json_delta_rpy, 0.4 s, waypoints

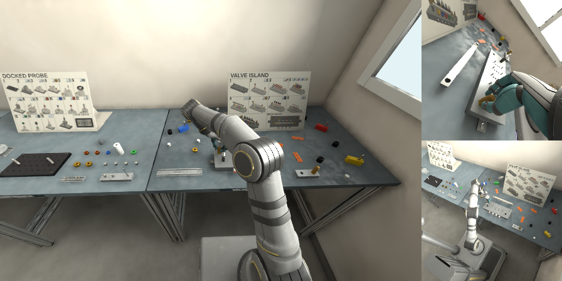R 483 104 57, 1 0 -100, -28 -96 0, 13, tips 13 26 105, 18 52 106, 3 51 106. Base. Camera 22 157 552, 72 -2 -69, -3 -100 0

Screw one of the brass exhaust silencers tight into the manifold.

{"arm": {"position": {"x": 0.0, "y": -0.1, "z": 0.0}, "rotation": {"roll": 0.2, "pitch": 0.4, "yaw": 0.4}, "grip": 0.37, "thumb": {"thumb_x": -0.1, "thumb_y": -8.2, "thumb_z": 0.0}, "index": {"index_x": -0.1, "index_y": 8.3, "index_z": 0.0}, "middle": {"middle_x": 0.9, "middle_y": 11.1, "middle_z": -1.0}}, "base": {"forward": -0.1, "left": -0.2, "turn_left": 0.0}}
